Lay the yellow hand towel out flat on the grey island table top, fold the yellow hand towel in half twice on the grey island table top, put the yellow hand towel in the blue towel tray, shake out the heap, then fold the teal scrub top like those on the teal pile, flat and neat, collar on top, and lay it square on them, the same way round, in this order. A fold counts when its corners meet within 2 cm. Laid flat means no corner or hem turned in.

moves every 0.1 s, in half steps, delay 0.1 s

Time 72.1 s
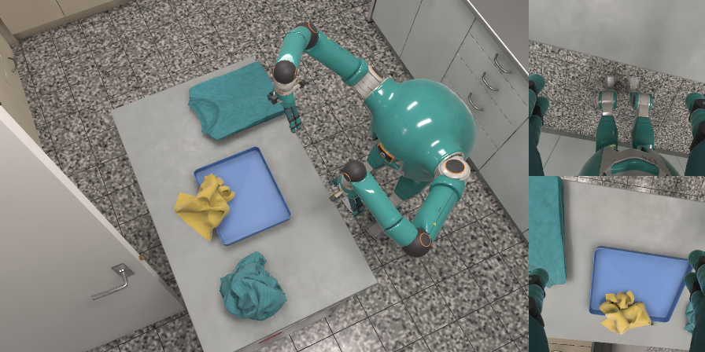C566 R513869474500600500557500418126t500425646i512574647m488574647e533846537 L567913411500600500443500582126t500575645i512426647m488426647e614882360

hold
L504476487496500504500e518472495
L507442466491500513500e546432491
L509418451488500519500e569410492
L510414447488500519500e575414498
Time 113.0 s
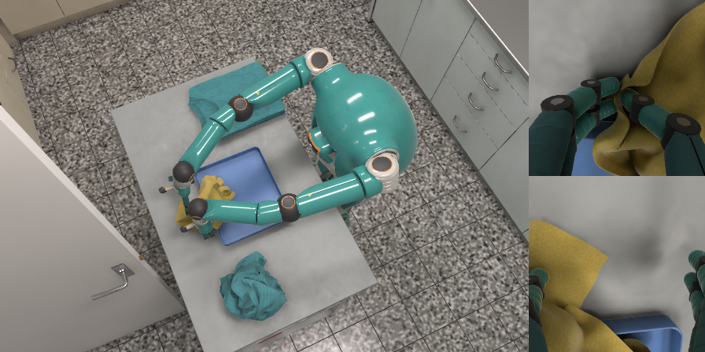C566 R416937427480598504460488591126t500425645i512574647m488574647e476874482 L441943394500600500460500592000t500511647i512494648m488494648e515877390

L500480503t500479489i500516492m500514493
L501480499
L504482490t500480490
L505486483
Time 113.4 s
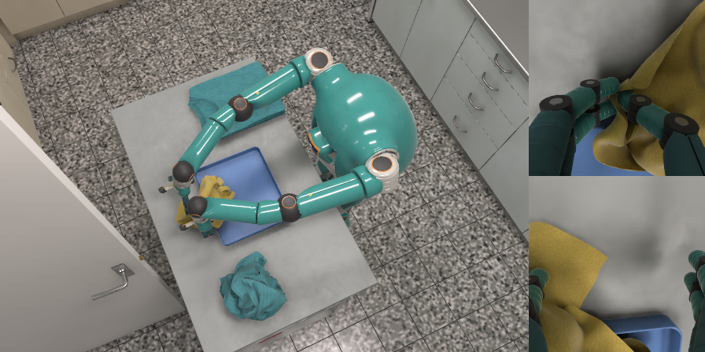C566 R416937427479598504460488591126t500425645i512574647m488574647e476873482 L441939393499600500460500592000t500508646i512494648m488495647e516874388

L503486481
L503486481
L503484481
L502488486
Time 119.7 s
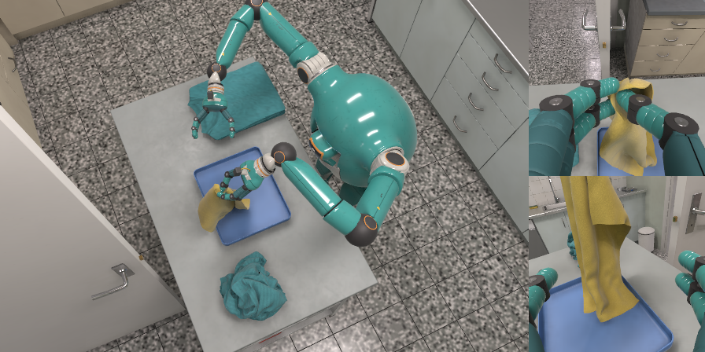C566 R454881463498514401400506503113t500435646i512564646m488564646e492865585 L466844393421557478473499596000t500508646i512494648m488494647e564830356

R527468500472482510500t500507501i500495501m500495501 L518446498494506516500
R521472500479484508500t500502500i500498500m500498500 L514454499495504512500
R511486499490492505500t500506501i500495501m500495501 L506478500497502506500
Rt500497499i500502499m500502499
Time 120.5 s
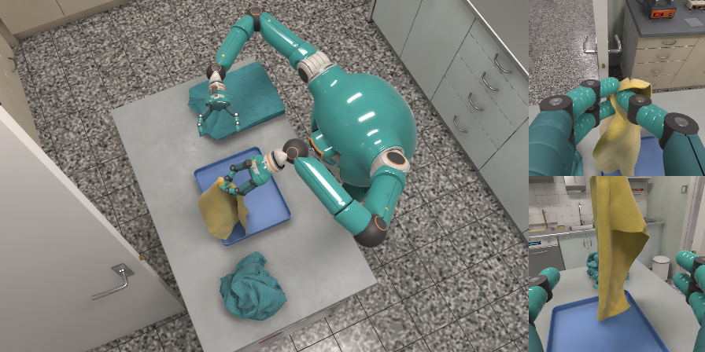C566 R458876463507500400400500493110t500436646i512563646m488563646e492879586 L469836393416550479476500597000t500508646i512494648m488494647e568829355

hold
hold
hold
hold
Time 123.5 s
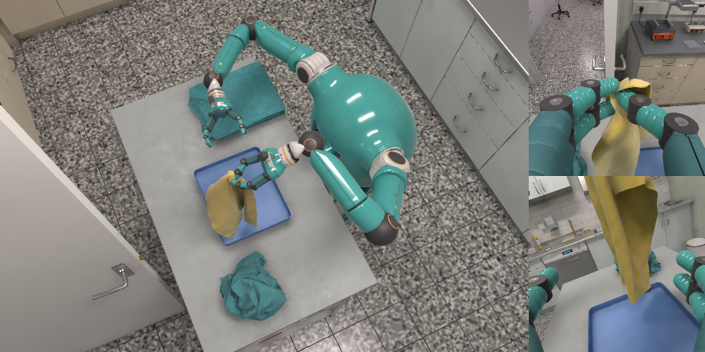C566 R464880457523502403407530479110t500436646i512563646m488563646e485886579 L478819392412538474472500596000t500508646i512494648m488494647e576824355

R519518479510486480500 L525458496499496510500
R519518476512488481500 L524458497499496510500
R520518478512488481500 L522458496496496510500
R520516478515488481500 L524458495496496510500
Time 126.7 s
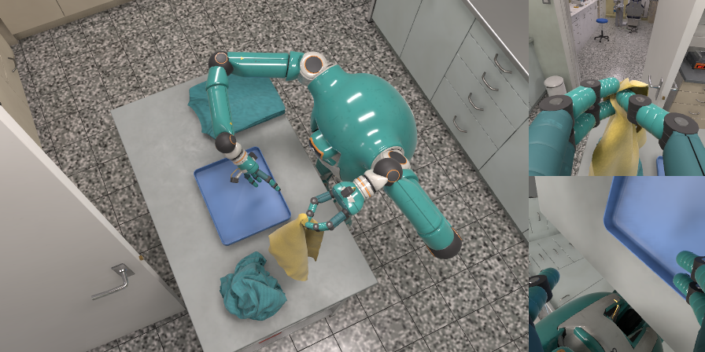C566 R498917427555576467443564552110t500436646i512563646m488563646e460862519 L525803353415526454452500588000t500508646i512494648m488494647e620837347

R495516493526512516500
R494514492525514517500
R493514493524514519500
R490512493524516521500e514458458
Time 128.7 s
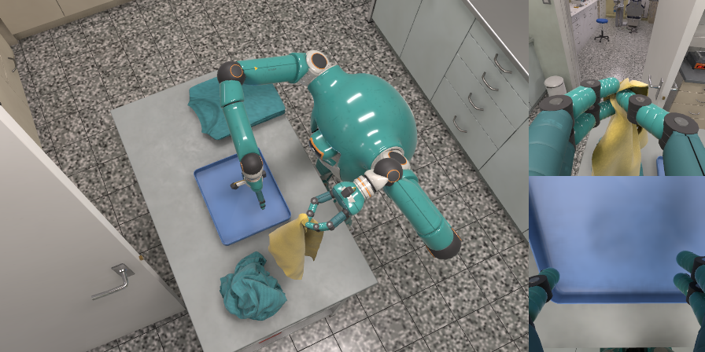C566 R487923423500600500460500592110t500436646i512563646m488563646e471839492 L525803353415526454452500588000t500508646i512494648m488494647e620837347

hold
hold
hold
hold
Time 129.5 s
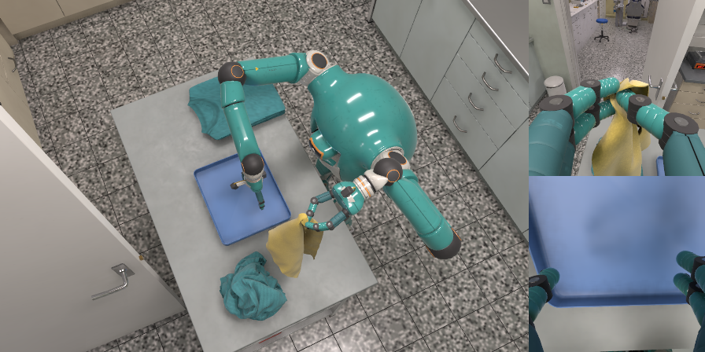C566 R487923423500600500460500592110t500436646i512563646m488563646e471839492 L525803353415526454452500588000t500508646i512494648m488494647e620837347

R504530498e501508490
R507558495
R508572494
R507568495
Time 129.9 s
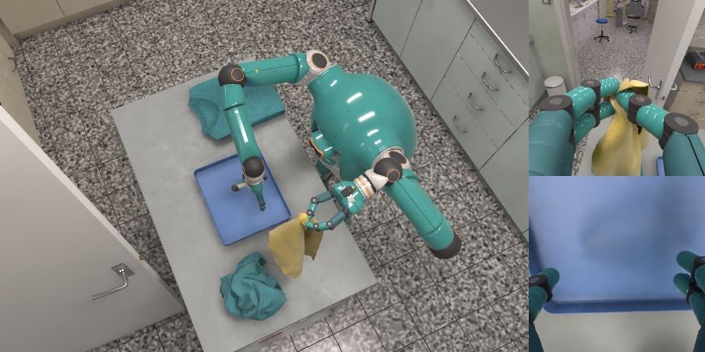C566 R488930422500600500460500592110t500436646i512563646m488563646e471844489 L525803353415526454452500588000t500508646i512494648m488494647e620837347

R506550497
R504530498
R501522501
R500520500
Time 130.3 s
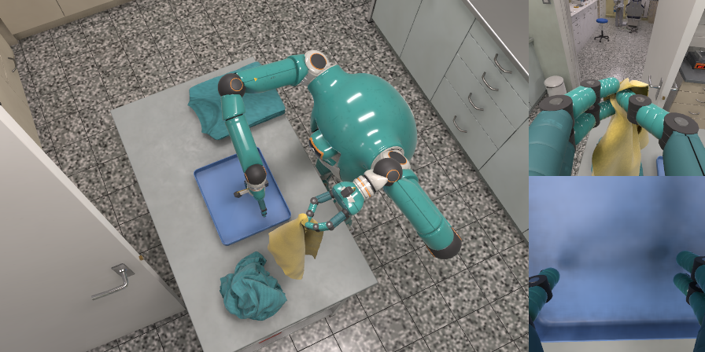C566 R489940422500600500460500592110t500436646i512563646m488563646e471848486 L525803353415526454452500588000t500508646i512494648m488494647e620837347

R500512500
hold
hold
R500500500
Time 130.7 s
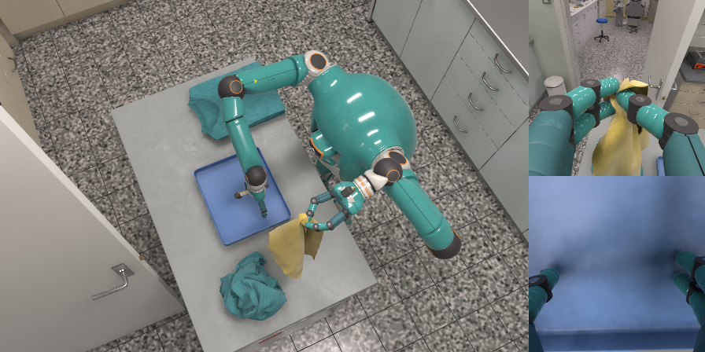C566 R489942422500600500460500592110t500436646i512563646m488563646e470849486 L525803353415526454452500588000t500508646i512494648m488494647e620837347

hold
R500502500
R500504500
R500506500
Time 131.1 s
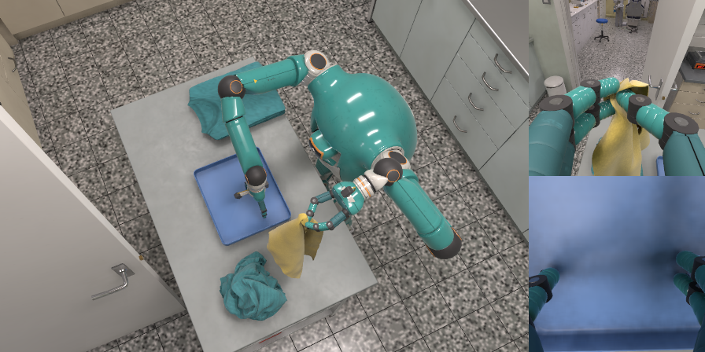C566 R489943422500600500460500592110t500436646i512563646m488563646e470850486 L525803353415526454452500588000t500508646i512494648m488494647e620837347

R500506500
R500506500
R500506500
hold
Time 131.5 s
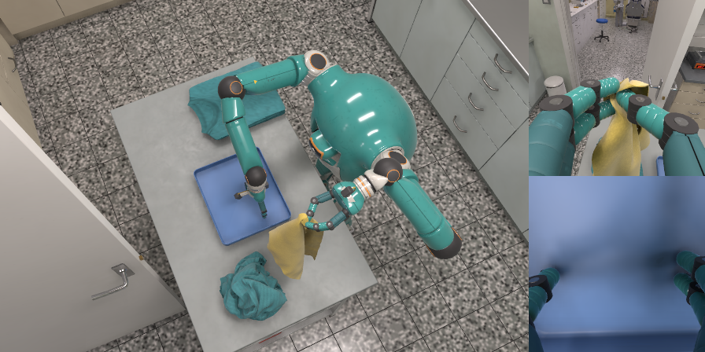C566 R489943422500600500460500592110t500436646i512563646m488563646e470850485 L525803353415526454452500588000t500508646i512494648m488494647e620837347

Rm500499501
Ri500500501
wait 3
Ri500499500
R490506502
R477506501
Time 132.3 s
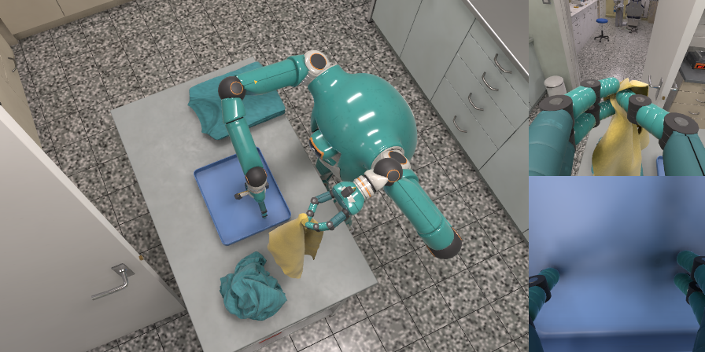C566 R489943422499600500460500592111t500436645i512563647m488564647e471850485 L525803353415526454452500588000t500508646i512494648m488494647e620837347

R467504500
R465504500m500498500
R465504500t500501500
R466504499
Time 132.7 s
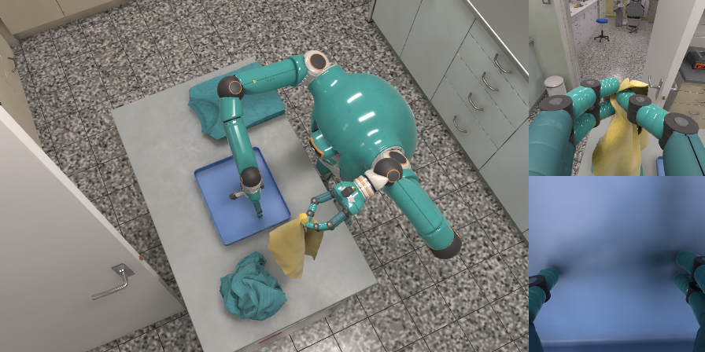C566 R483943422500600500461500592111t500435645i512563647m488563647e469852487 L525803353415526454452500588000t500508646i512494648m488494647e620837347

R466504499
R466504499
R475504501
hold
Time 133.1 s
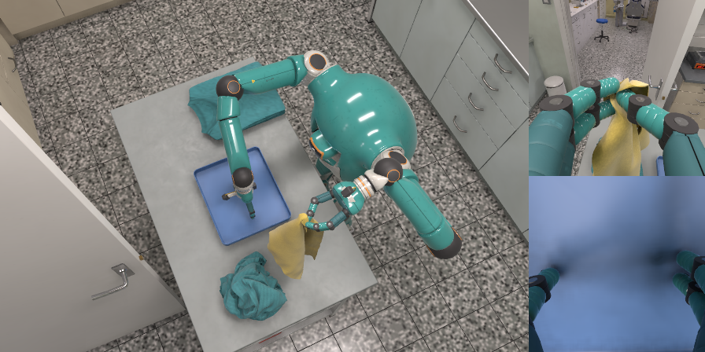C566 R476943421500600500461500592110t500436645i512563647m488562647e468853488 L525803353415526454452500588000t500508646i512494648m488494647e620837347

Rm500500501
hold
Rt500501501m500501500
R497506500m500501500
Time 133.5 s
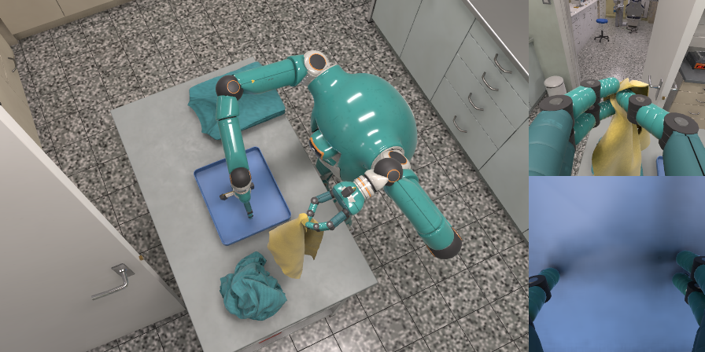C566 R476943422500600500461500592109t500436645i512563647m488562647e468853488 L525803353415526454452500588000t500508646i512494648m488494647e620837347

R503492503t500500501
R510476507t500499500
R515460508
R518458510t500500499
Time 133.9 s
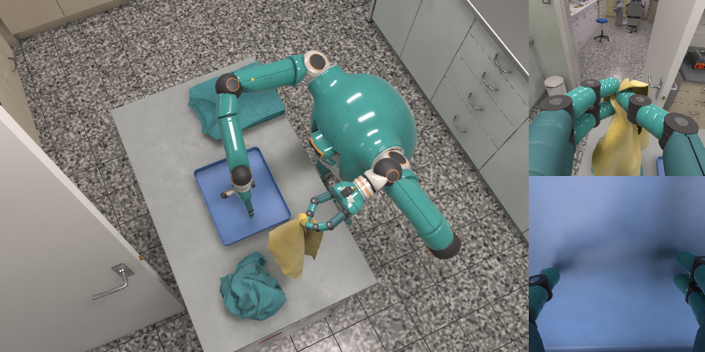C566 R477939423500600500460500592110t500436646i512563647m488563647e468850490 L525803353415526454452500588000t500508646i512494648m488494647e620837347

R532466518500502500500
R553484534500504500500
R569498546500506500500
R575504549501506499500e505474513
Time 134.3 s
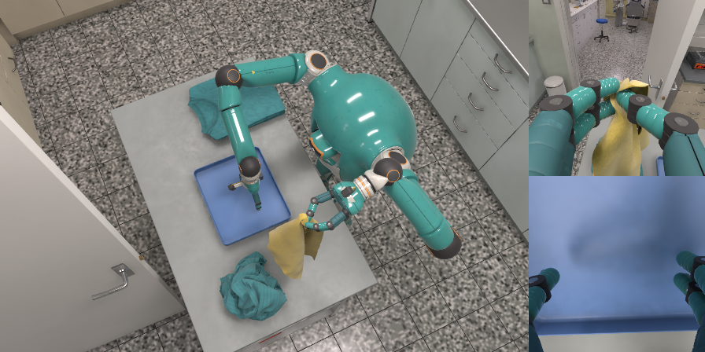C566 R486934428499600499462500593110t500436645i512563647m488563647e469845493 L525803353415526454452500588000t500508646i512494648m488494647e620837347

R575502549501506499500
R575502549500506500500
R575500549499504499500
R576498550500504497500
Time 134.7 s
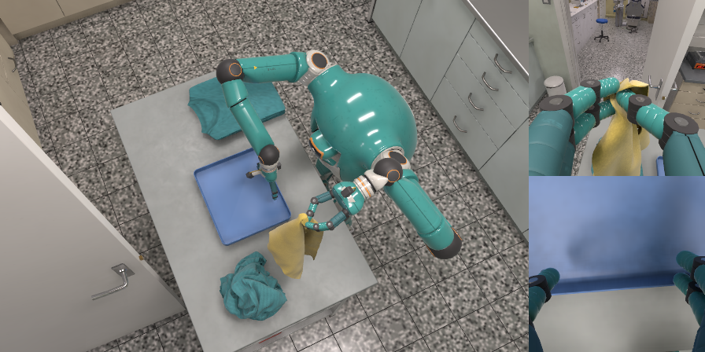C566 R504935440500600499467501594110t500436645i512563647m488563647e470839496 L525803353415526454452500588000t500508646i512494648m488494647e620837347

R560506541501504499500e508486491
R529526521
R506542505
R500544500
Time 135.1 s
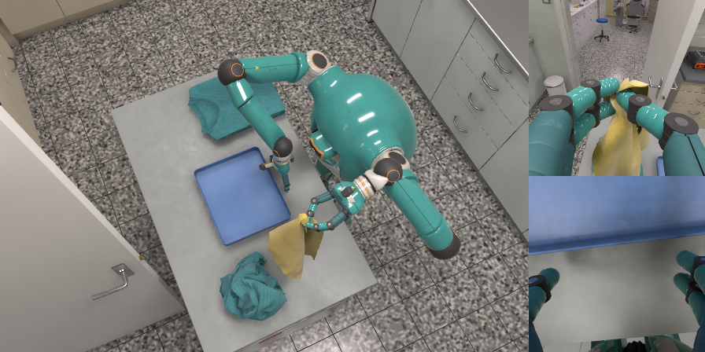C566 R512939445500600499468501595110t500436645i512563647m488563647e471840493 L525803353415526454452500588000t500508646i512494648m488494647e619837347

R501536501
hold
hold
R500500500
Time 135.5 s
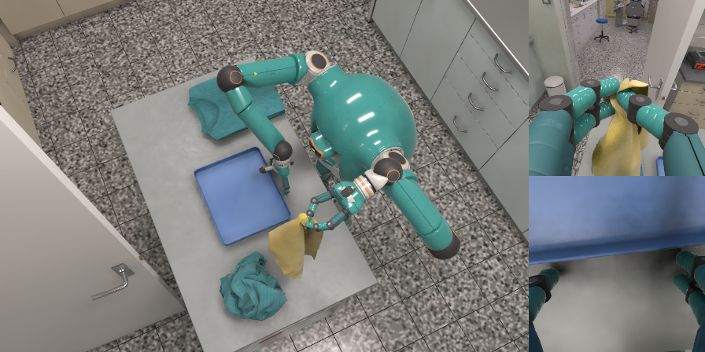C566 R512944446500600499468501595110t500436645i512563647m488563647e470843491 L525803353415526454452500588000t500508646i512494648m488494647e619837347

hold
hold
R497500497
R493498496
R490498493
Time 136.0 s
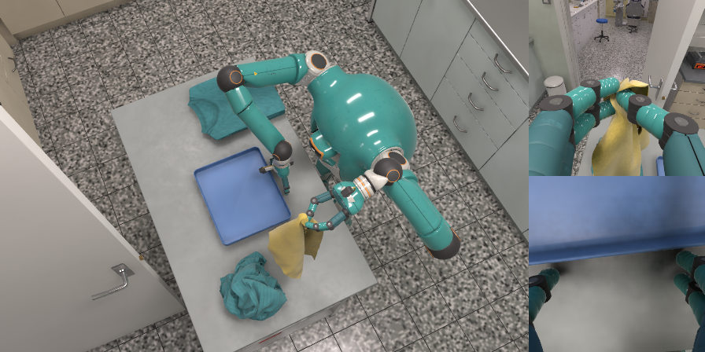C566 R511944445500600499468501595110t500436645i512563647m488563647e470843491 L525803353415526454452500588000t500508646i512494648m488494647e619837347

R490500493
R488500495
R488498495
R488498495
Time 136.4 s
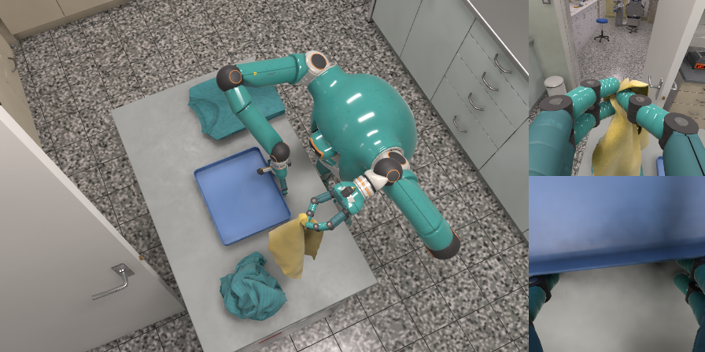C566 R509944444500600500468501595110t500436645i512563647m488563647e470843492 L525803353415526454452500588000t500508646i512494648m488494647e619837347

R491500495
R491500495
R491500495i500501500
R488500495
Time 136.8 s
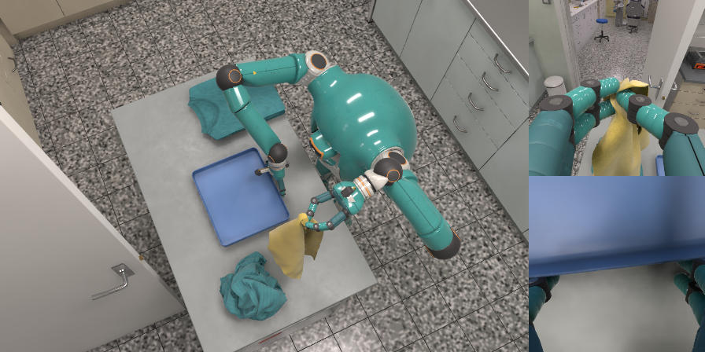C566 R508944443500600500468501595110t500436645i512563647m488563647e469844493 L525803353415526454452500588000t500508646i512494648m488494647e619837347

R488500495
R488500495e503494503
R488498495 Le504496501
R488498495
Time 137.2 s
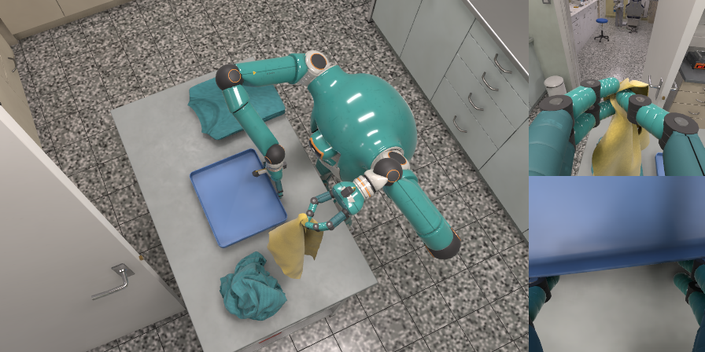C566 R505943442500600499468501595110t500436645i512564647m488563647e470843493 L525802353415526454452500588000t500508646i512494648m488494647e621836348

R490506499i500499500
R488496495
R490498496
R490500496
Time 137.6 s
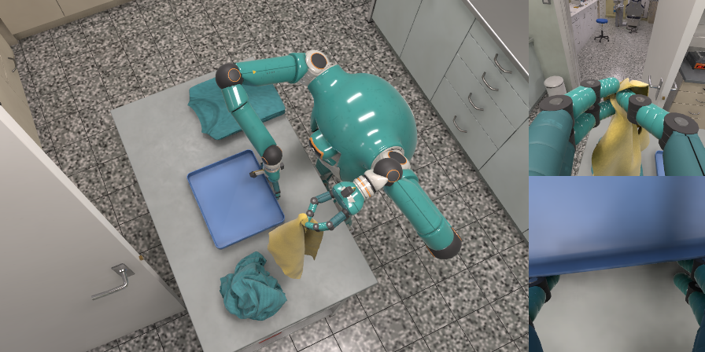C566 R503943441500600499468501595110t500436645i512563647m488563647e469844494 L525803353415526454452500588000t500508646i512494648m488494647e620837347

R491500495
R493500496
hold
hold
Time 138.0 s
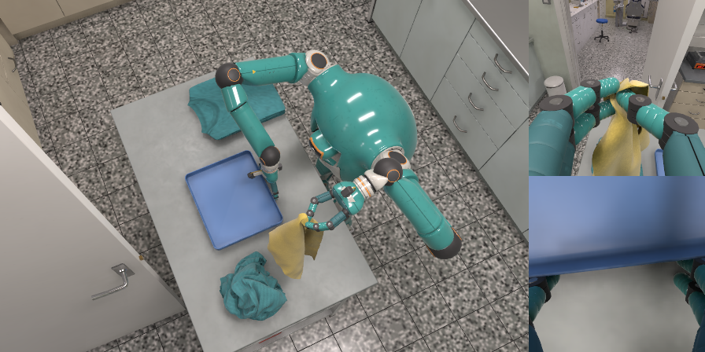C566 R501943440500600500468500595110t500436645i512563647m488563647e469844494 L525803353415526454452500588000t500508646i512494648m488494647e620837347

Rt500500501
Rt500502501i500499500m500499500
R503490500500512500500t500505500i500495500m500496500
R504478501500526500500t500506500m500494500
R504470501500532500500t500503500i500495500m500496500
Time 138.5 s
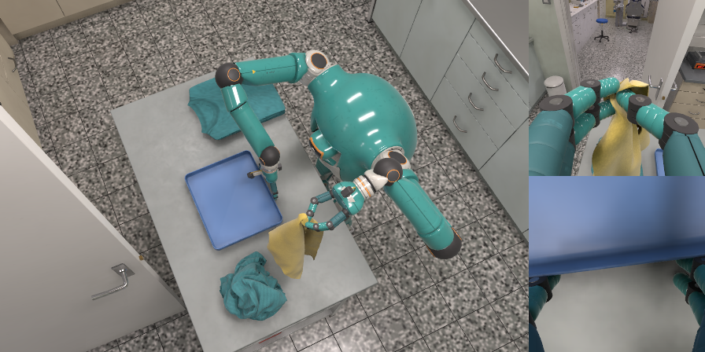C566 R501943440500600500471500596107t500438646i512561647m488562647e469844494 L525803353415526454452500588000t500508646i512494648m488494647e620837347

R504470501500534500500t500503500i500495500m500494500
R500478500500536500500t500508500i500495500e509478502
R497490500500536500500t500509500i500495500m500494500
R496498499500536500500t500508500i500495500
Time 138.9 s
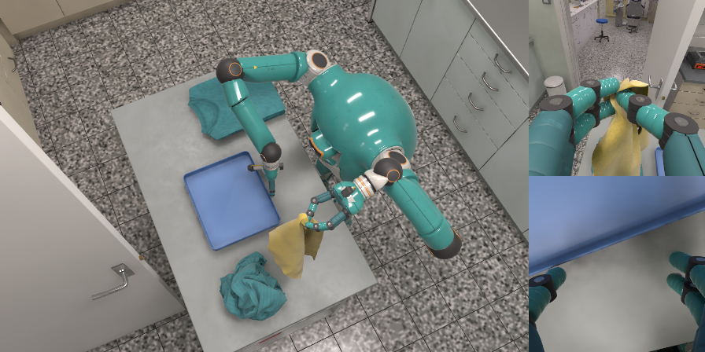C566 R502937441500600499496501600094t500444646i512555647m488555647e470839496 L525803353415526454452500588000t500508646i512494648m488494647e620837347

R496500499501536499500t500506500i500495500m500494500
R496500499500536500500t500505500i500495500
R496500499500536500500t500505500i500495500m500494500
R494500497500536500500t500505500i500495500m500495500
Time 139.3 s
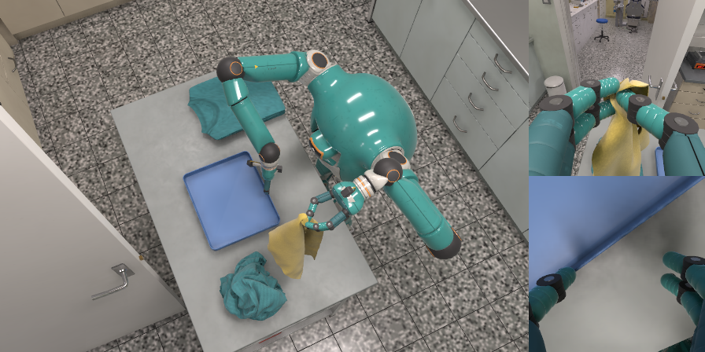C566 R501936440500600499526501596078t500453646i512549647m488549647e471838496 L525803353415526454452500588000t500508646i512494648m488494647e620837347

R494500497500536500500t500506500i500495500m500494500
R494500497500536500500t500505500i500495500m500495500
R496498496500536500500t500505500i500493500m500494500e507490495
R496498496500536500500t500504500i500495500m500495500
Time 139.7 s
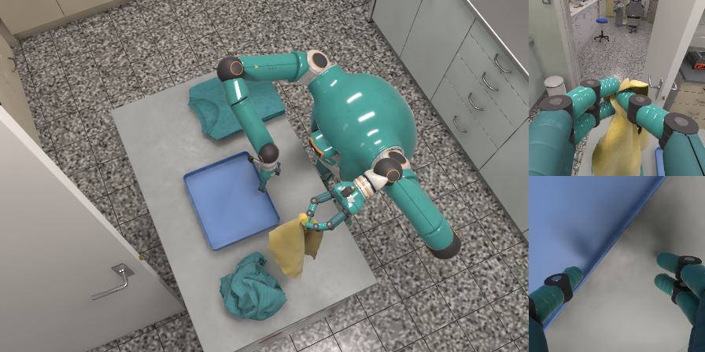C566 R499936440500600500552500586066t500459646i512543647m488543647e471837495 L525803353415526454452500588000t500508646i512494648m488494647e620837347

R494500497500536500500t500505500i500495500m500494500
R496504502500536500500t500505500i500495500m500495500
R496500499500536500500t500505500i500494500m500495500
R494498497500536500500t500505500i500495500m500495500
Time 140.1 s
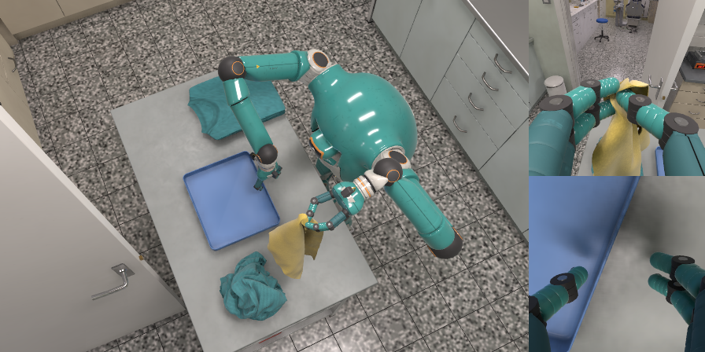C566 R498936439500600500573501569055t500465646i512537647m488537647e472836495 L525803353415526454452500588000t500508646i512494648m488494647e620836347

R494500497500536500500t500506500i500495500m500495500
R494500497500536500500t500506500i500495500m500495500
R494500497500534500500i500495500m500495500
R496510499500524500500i500495500m500495500e505496491
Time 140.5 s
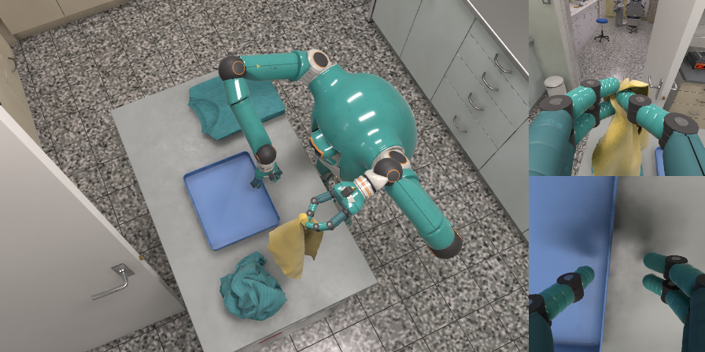C566 R497936439500600500588500547042t500472646i512531647m488531647e472835495 L525803353415526454452500588000t500508646i512494648m488494647e620836347

R500522500t500503500i500499500m500498500
R500530500500502500500t500500499i500497500m500497500
R499532501
R500522500t500499500
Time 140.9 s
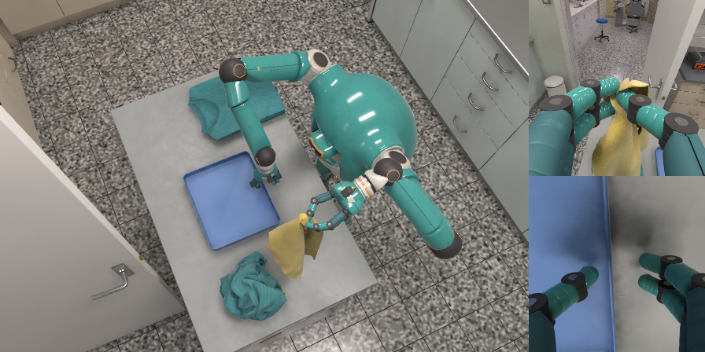C566 R497941439500600500592500539037t500474645i512528647m488527647e472838492 L525803353415526454452500588000t500508646i512494648m488494647e620836347

hold
R500502500
hold
Rt500502500i500498500m500498500
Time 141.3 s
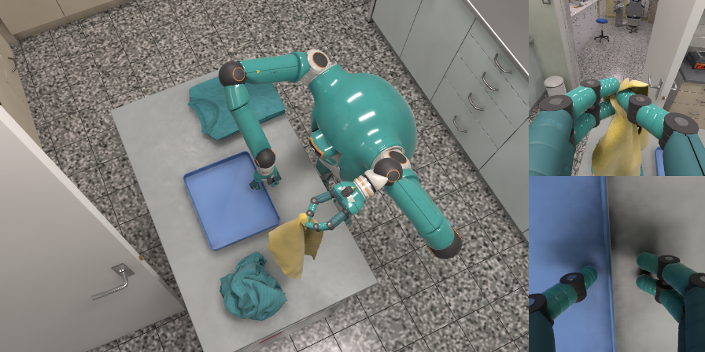C566 R497943438500600500592500540036t500473646i512526647m488526647e472838492 L525803353415526454452500588000t500508646i512494648m488494647e620836347

Rt500510500i500490500m500490500
Rt500512500i500488500m500488500
Rt500504500i500498500m500498500
Rt500509497i500493498m500493498
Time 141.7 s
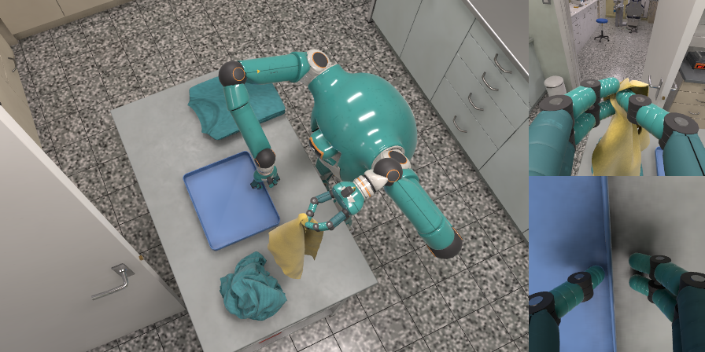C566 R497943438499600500592501540019t500481646i512517647m488517647e472838492 L525803353415526454452500588000t500508646i512494648m488494647e620836347

Rt500518493i500486495m500486495
Rt500526487i500479491m500478491
Rt500521489i500483493m500483493
R500498500t500513494i500488496m500489496
